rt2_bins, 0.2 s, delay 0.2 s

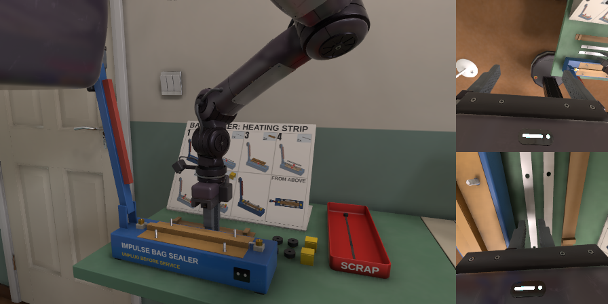R 444 -102 40, 0 0 -100, 100 -2 0, 21. L 494 289 401, 0 0 -100, 0 -100 0, 110. Base. Camera -130 -349 341, 92 33 -18, 34 -94 0

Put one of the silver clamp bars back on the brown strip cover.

0 128 128 127 128 128 128 206 128 128 128 128 128 128 0 128 128 128
